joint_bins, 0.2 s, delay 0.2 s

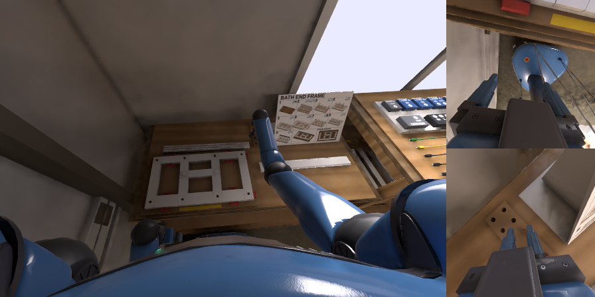R joints 1 36 56 -17 -65 35, 739 -287 880, 44 -28 -86, -54 -84 0, 27. L joints 3 -44 141 0 -97 -3, 174 219 864, 0 0 -100, 0 -100 0, 94. Torso joints 707. Base. Head -4 56. Camera 101 -6 1621, 56 -4 -83, -7 -100 0

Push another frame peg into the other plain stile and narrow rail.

128 128 128 128 130 128 72 127 128 128 128 128 129 255 128 128 128 128 128 128
